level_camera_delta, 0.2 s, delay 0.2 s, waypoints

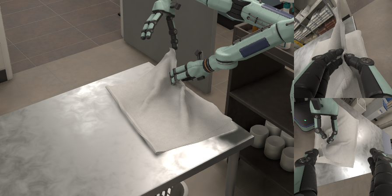R 58 988 1865, -10 75 -66, -71 -52 -48, 152, tips 0 -87 179, 15 91 178, -15 91 178. L 120 1139 1791, -69 61 40, 71 48 51, 0, tips 0 6 177, 15 -6 179, -15 -5 179. Camera 1191, 0 57 82, 100 0 0

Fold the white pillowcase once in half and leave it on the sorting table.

R508494504505498496500t500494498i500500500m500499500 L499509492498499498500t500476486i500520490m500520490
